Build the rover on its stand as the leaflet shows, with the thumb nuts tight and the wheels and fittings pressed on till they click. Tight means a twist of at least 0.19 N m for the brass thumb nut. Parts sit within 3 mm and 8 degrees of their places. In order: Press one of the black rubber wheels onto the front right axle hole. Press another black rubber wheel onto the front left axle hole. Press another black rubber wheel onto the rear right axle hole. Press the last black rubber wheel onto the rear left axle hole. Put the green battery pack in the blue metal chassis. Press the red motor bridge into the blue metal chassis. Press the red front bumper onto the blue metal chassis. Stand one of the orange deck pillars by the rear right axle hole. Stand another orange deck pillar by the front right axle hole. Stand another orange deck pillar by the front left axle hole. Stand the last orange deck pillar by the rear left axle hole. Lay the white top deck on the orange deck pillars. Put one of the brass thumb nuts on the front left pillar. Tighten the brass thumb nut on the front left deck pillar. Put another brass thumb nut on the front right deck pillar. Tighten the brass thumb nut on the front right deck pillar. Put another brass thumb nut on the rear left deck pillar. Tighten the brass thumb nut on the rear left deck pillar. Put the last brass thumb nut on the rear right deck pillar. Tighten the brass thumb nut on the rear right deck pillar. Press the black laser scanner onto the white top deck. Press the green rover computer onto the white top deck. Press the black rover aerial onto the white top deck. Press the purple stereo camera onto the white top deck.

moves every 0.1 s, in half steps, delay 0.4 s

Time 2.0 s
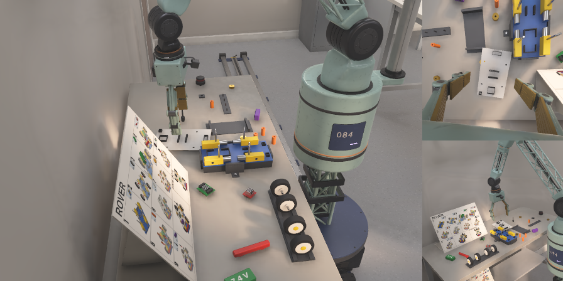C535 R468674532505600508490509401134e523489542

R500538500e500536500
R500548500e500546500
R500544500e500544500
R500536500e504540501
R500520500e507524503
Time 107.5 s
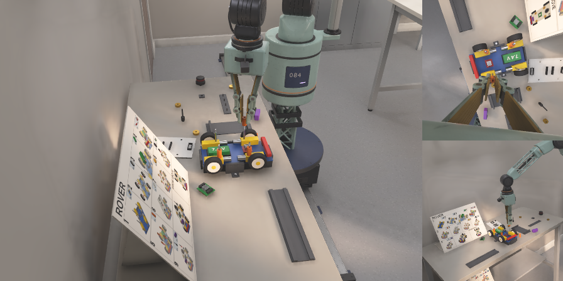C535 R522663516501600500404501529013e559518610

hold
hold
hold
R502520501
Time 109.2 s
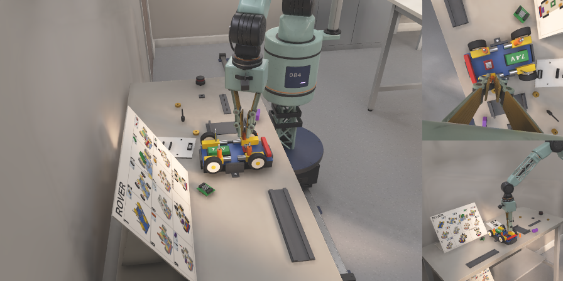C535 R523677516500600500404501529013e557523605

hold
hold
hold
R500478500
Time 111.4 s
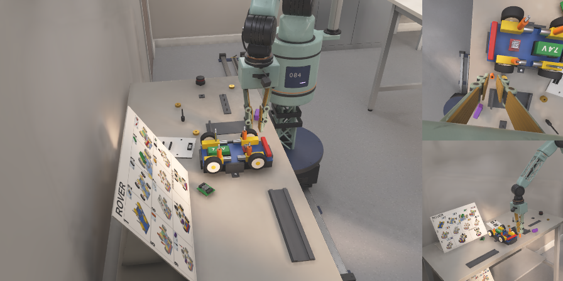C535 R534684533501600501400501492024e562516611

R503530499
R500516500
R500506500
hold
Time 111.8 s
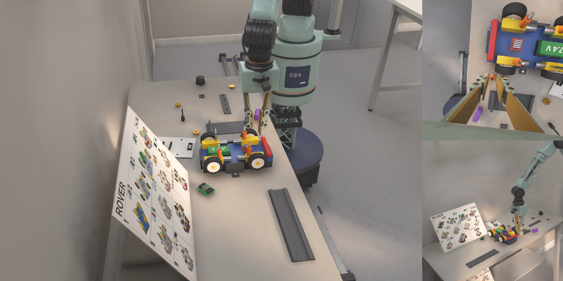C535 R534687533501600501400501492024e561518609

R500500500500500500476
hold
hold
hold
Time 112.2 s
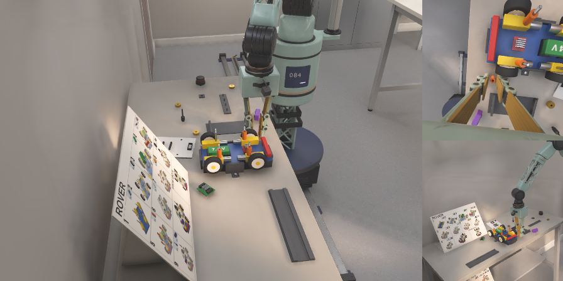C535 R534691533501600500400501492024e561520607

hold
hold
R498478499
R498460499
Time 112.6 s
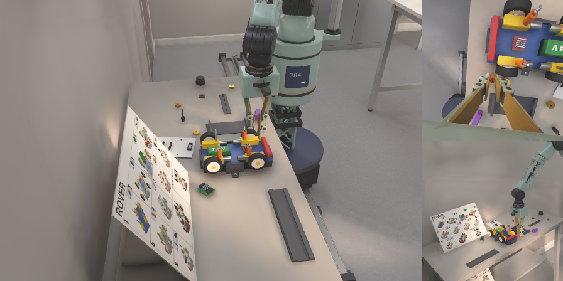C535 R534692533501600501400501492013e561520607

R499466502
R500492500500500500500
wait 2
R502476501
R502448501
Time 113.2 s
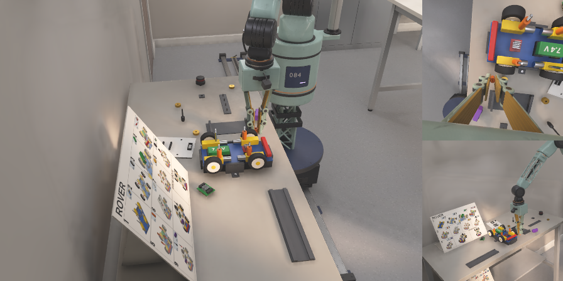C535 R534686533501600500400501492013e562517610

R496420499500498500500
R483414489502492501500
R450430473503482499500
R418456455503474499500
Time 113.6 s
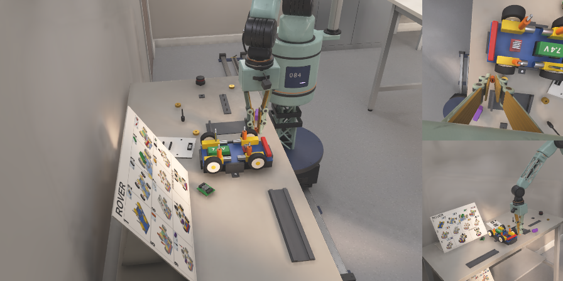C535 R534685533501600500400501492013e562516611

R401480445503470499500
R398486446500468500500
R402484447497468503500
R411486453497472503500
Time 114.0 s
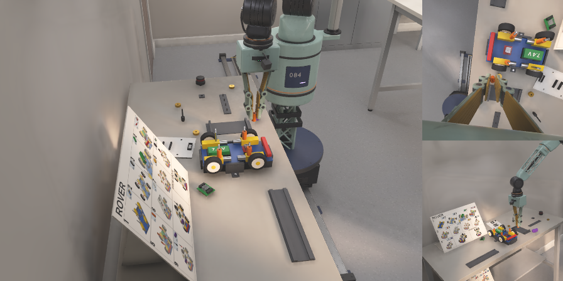C535 R530667530500600500401500485013e563510617

R432498465497480503500
R455514477497486503500
R479514488
hold
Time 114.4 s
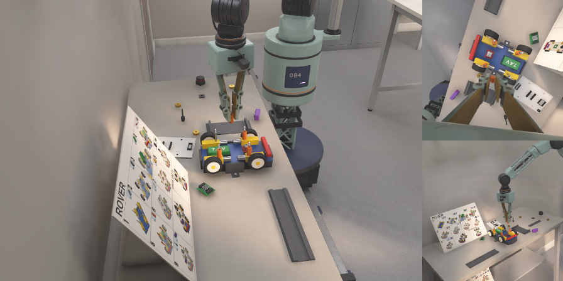C535 R509663519502600502407503463013e551520611

hold
hold
R500508500
R499512502
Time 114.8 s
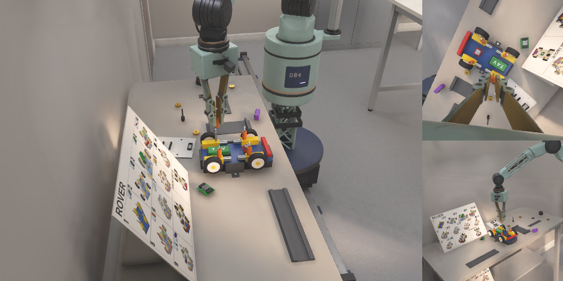C535 R499663514502600501412502453013e545526608

R497516501
R498514499
hold
R500504500
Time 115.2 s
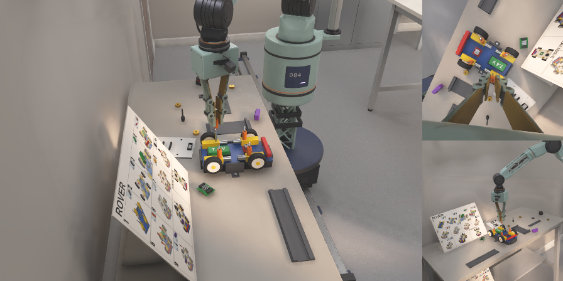C535 R499664514501600500412501453013e546526608

hold
hold
R500518500
R499538502
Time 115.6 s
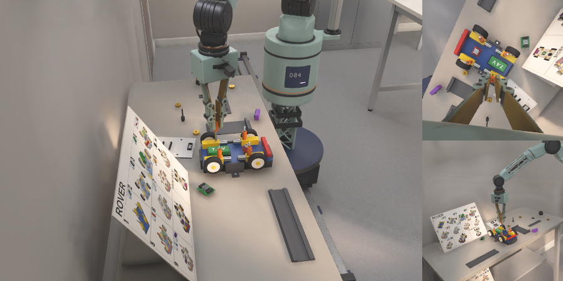C535 R499667514501600501412501453013e545527607

R501548503
R501540503
R501530503
R499524502
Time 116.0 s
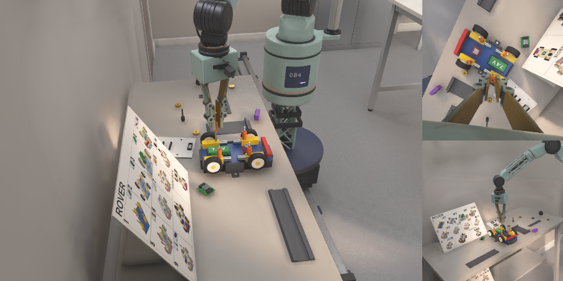C535 R499668514501600500412501453013e545527607

R499514502
hold
hold
R502502501
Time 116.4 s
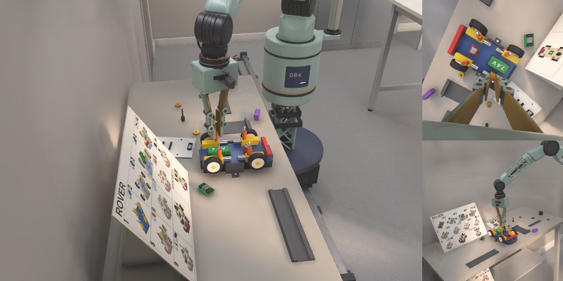C535 R499676514501600500412501453013e544531605

R502500501500500500514
R502500501500500500510
hold
hold
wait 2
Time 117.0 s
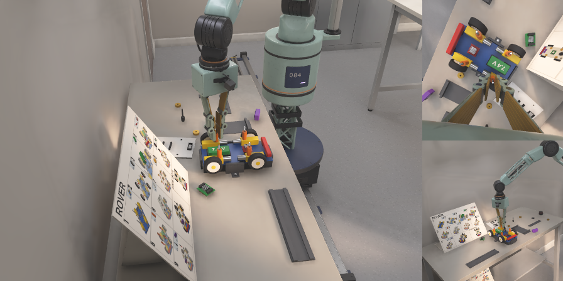C535 R499678514501600500412501453013e544531604

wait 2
R500474500
R498448499500500500506
R490420503500494500500
R476418506502486501529
R450450514503468499500
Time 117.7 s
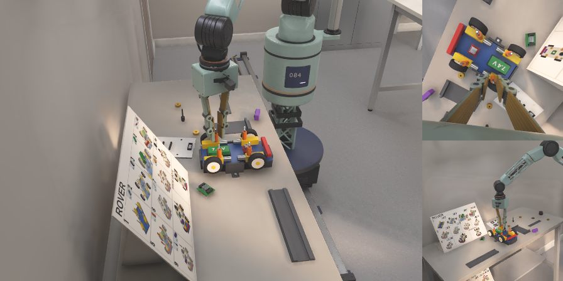C535 R499678514501600500412501453024e544531604

R425496518503454499540
R411542521501446498500
R412556525500444500535
R410564525500444500500
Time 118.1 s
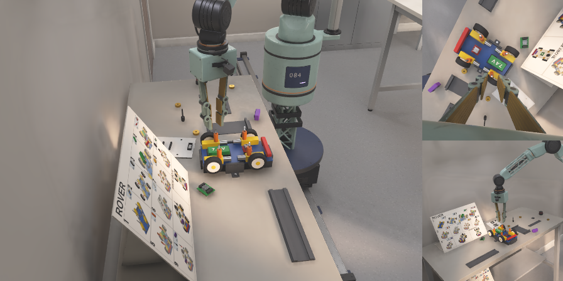C535 R496663514500600500414500449037e545525609

R411572521499444502536
R412574519499446502500
R418570515499450504524
R429562513499460504500
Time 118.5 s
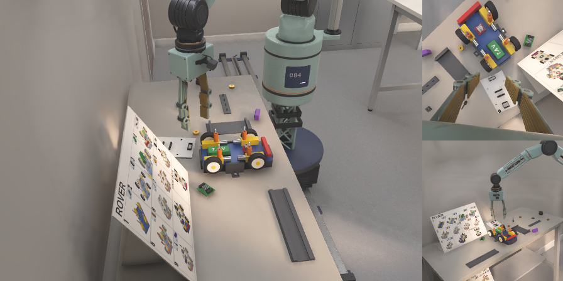C535 R480667519501600501439501421086e534531609

R448546513499470504500
R473524509499484504500
R492508504
hold
